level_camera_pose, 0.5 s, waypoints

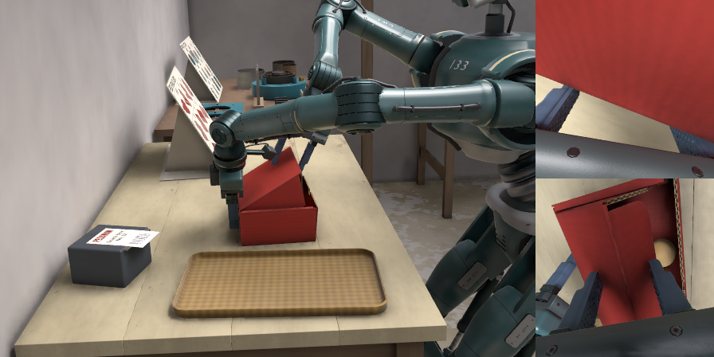R 28 409 1433, -42 91 -3, 91 42 6, 51. L -96 490 1373, -2 94 34, 6 34 -94, 90. Base. Camera 538, -1 30 96, 100 4 0
R507602608458591497591542506051 L476623593498594534506534406090 B500500500

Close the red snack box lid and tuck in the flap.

R509607608449586497586551505049 L476623593498594534505534406090
